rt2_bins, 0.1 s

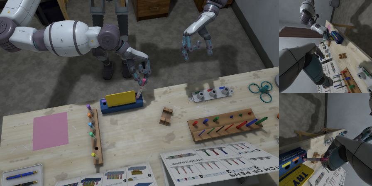R 676 230 174, 76 24 -61, -48 83 -27, 0, tips 21 44 153, 24 72 154, 9 56 78. L 604 471 273, 74 21 -64, -27 96 0, 61, tips 21 -2 153, 21 -114 154, 8 -54 93. Base. Camera 1138 203 987, -44 1 -90, 1 100 1

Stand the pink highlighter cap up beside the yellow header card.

0 127 129 127 128 128 128 255 128 128 128 128 128 128 128 128 128 128 128 128 128 128 128 123 128 128 128 128 128 128 128 128 128 128 128 128
